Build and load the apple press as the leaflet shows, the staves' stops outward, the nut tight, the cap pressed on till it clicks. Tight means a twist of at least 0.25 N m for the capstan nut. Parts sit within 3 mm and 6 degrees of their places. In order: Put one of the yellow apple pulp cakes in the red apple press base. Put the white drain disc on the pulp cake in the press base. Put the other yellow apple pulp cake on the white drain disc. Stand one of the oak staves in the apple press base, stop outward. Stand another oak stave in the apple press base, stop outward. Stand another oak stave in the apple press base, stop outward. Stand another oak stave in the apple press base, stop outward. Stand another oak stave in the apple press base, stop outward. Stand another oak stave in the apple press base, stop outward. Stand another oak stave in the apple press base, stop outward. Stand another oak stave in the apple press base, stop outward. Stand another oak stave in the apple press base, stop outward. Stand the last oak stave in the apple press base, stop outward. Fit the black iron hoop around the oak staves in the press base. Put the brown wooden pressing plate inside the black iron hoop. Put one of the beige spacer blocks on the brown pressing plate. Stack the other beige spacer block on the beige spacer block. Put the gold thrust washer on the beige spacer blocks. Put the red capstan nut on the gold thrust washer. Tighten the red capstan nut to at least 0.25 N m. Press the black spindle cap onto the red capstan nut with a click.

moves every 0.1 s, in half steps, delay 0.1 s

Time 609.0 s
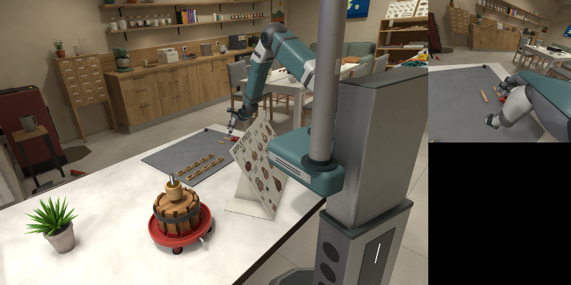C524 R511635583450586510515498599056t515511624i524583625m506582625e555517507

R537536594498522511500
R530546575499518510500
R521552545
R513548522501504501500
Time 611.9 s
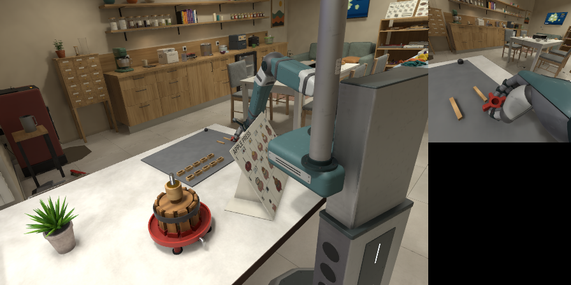C524 R517656600445581518529499596025t515527624i524564625m507569625e557541518

hold
hold
R499486499
R497464497
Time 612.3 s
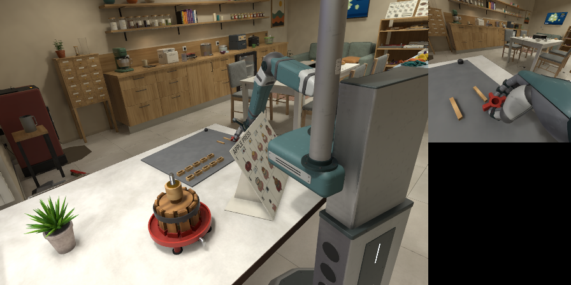C524 R517656599445581517529499596025t515527624i523564626m507569625e557540518

R495442493
R492436482500498500500t501512497i500492498m499494498
R482442466500494500500t501514497m499493498
R471450448500492500500t501516495i499491497m499492497
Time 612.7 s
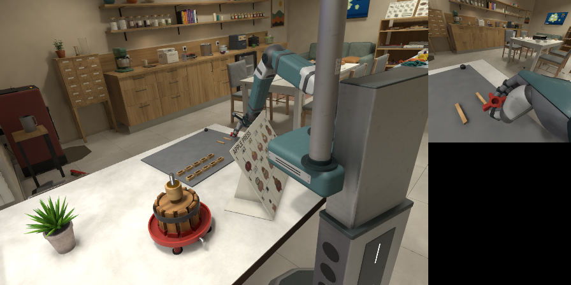C524 R516646598445581517529500596025t515527624i523564626m506569625e557532515

R460448425500488500500t502519495i499490497m500491497
R450440408500486500500
R446434401500484500500
R444434397499482499500m499491497
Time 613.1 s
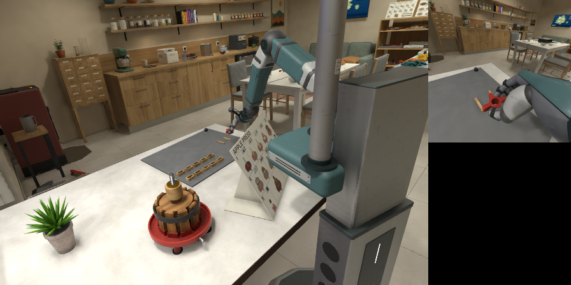C524 R509634583443581513521499598025t515527624i523564625m507569625e554518507

R443434396499482499500
R441432394499480501500
R441432394499480501500
R441434394500480500500
